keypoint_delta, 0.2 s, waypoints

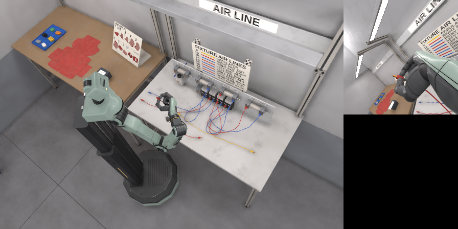R -292 1355 913, -84 9 54, 52 -17 84, 1, tips 23 41 128, 25 67 131, 8 54 75, -13 52 67. Base. Camera 1925, -13 86 50, 99 15 0

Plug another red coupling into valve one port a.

R499499499504501506500503498t500505498i501494497m500500500r500499501 B500500500
